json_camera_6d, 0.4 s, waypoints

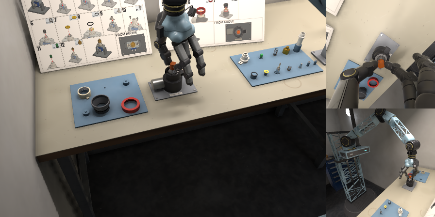R 30 -149 941, 0 69 72, 73 49 -47, 14, tips 0 -18 176, 30 94 176, 0 19 178, -30 94 176. Base. Camera 693, 0 -69 -73
{"arm": {"position": [0.030, -0.149, 0.941], "rotation": [0.681, -0.530, 0.505, 0.732, 0.494, -0.470], "gripper": 0.014, "thumb": [0.000, -0.018, 0.176], "index": [0.030, 0.094, 0.176], "middle": [0.000, 0.019, 0.178], "ring": [-0.030, 0.094, 0.176]}, "base": [0.000, 0.000, 0.000]}

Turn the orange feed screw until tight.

{"arm": {"position": [0.030, -0.150, 0.940], "rotation": [0.696, -0.520, 0.495, 0.718, 0.504, -0.480], "gripper": 0.015, "thumb": [0.000, -0.019, 0.176], "index": [0.030, 0.094, 0.176], "middle": [0.000, 0.020, 0.178], "ring": [-0.030, 0.095, 0.176]}, "base": [0.000, 0.000, 0.000]}
